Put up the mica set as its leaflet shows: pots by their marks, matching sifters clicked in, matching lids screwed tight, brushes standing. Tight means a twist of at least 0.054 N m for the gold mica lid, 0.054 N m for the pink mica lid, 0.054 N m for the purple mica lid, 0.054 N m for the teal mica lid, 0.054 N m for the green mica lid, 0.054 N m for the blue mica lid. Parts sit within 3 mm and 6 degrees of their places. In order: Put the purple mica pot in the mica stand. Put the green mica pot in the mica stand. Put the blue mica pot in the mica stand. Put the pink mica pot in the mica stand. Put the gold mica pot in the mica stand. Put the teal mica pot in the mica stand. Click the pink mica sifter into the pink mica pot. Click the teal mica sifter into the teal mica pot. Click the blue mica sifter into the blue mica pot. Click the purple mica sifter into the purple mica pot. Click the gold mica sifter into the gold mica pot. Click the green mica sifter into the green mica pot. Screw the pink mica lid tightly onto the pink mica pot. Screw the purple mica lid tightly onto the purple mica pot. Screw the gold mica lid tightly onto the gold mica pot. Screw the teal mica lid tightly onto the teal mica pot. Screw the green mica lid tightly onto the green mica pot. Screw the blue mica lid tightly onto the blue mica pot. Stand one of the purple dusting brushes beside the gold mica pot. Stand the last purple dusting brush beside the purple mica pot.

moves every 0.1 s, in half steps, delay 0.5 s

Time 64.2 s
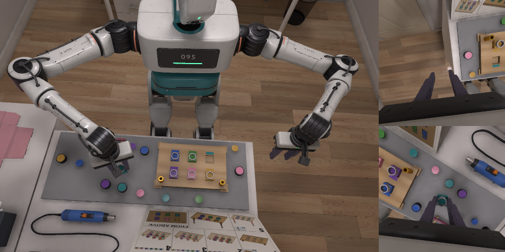C564 R458729318500600498405500470033e398650360 L599717327500600499400500504045e642662388

R623496521499516496500
R625496519499516496500
R627498518499516496500e614498478
R625502517497516495500e612498487
R609504516497514497500e597502496
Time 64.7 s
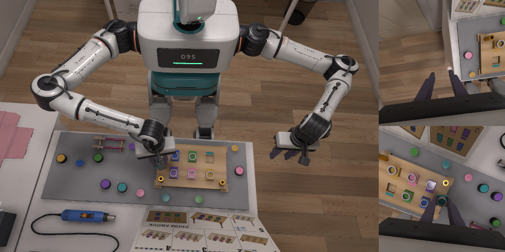C564 R493729324502600497401502484033e422648345 L599717327500600499400500504045e642662388

R587510514499510498500e582512501
R553524509499506498500e549516501
R524536504e518518500
R504530501
R498516500500500498500
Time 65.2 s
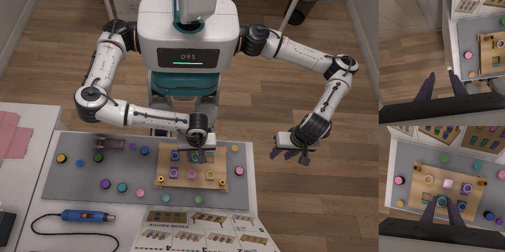C564 R524728329504600496400504498033e447648340 L599717327500600499400500504045e642662388

hold
R498502500
hold
hold
hold
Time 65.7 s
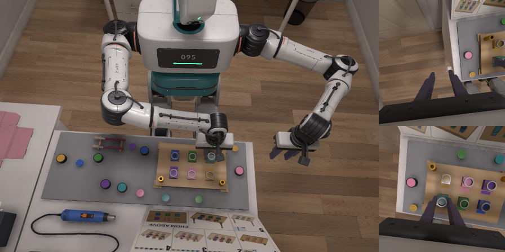C564 R537735331505600495400505504033e460652340 L599717327500600499400500504045e642662388

R500504502
R500510502
R498510501
R498508501
R495504505
R494502509
R497502505501502502500
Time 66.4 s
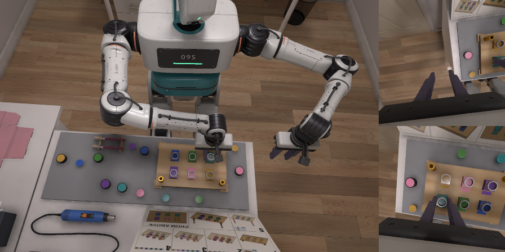C564 R537736332505600495400506504033e459653340 L599717327500600499400500504045e642662388

R497504505506500508500
R500508502508500508500
R500510502508500508500
R500510502507500506500
R500510502505500503500
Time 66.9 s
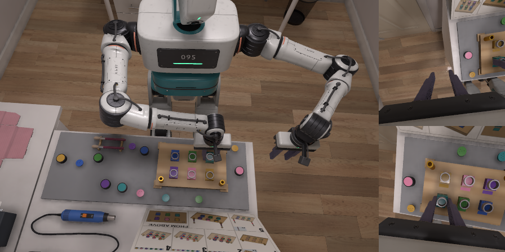C564 R536737332506600494400506504033e459653339 L599717327500600499400500504045e642662388

R500508502
hold
hold
R500502502500500502514
R500502502500500502512
